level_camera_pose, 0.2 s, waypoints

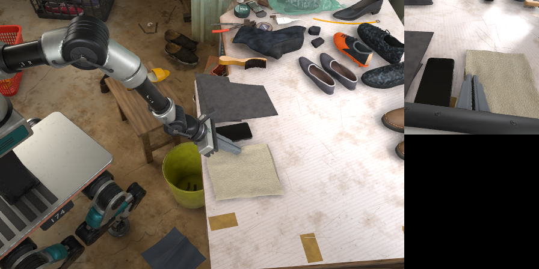R 123 1069 703, 74 67 6, 9 0 -100, 3. Camera 1652, 0 81 58, 100 -1 0
R531767426574567506509500400003

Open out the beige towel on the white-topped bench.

R531765424574567506508500400003
